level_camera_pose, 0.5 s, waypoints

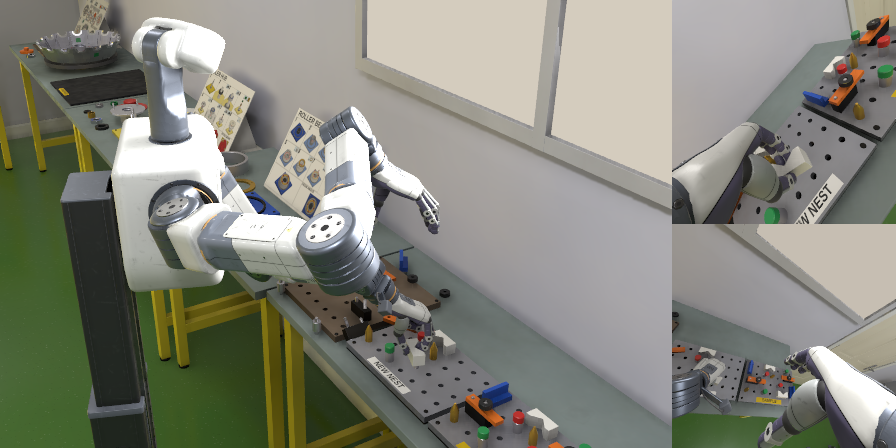R 114 672 1345, 0 100 0, 99 0 16, 96, tips 15 -12 123, 21 106 124, 4 106 125, -13 107 122, -28 104 102. L 165 1042 1477, 3 100 -1, -98 2 -19, 15, tips 15 -32 124, 23 -61 125, 6 -62 125, -10 -43 56, -22 -42 51. Base. Camera 1126, 0 44 90, 100 1 0
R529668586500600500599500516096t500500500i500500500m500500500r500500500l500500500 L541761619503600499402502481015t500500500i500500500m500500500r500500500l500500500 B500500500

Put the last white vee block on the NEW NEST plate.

L543769611503600502413504450000t501487496i499506497m500506498
